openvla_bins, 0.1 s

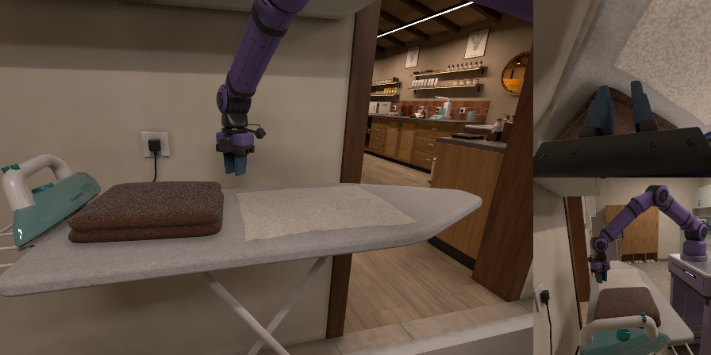R -87 -23 742, -1 96 28, 85 16 -51, 24. Camera 1144, 1 -96 -28

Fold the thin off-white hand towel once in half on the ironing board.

128 137 133 128 128 128 64
